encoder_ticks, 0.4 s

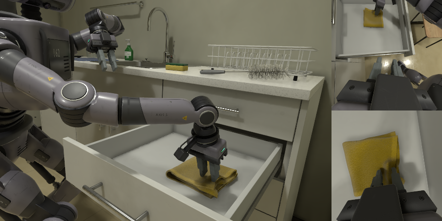R joints 64 28 -47 39 66 -75 -41, 637 -335 665, 24 22 -94, 67 -74 0, 27. L joints 116 21 -86 122 91 -63 49, 326 -49 933, 29 -49 -82, -86 -51 0, 28. Torso joints 201. Camera 432 -877 998, 13 96 -26, 99 -12 5
2777,2367,1513,2496,2794,1193,1576,27,3364,2286,1066,3440,3089,1329,2603,28,201

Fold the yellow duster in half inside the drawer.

2847,2347,1445,2464,2793,1124,1606,27,3364,2286,1066,3440,3089,1329,2603,28,201
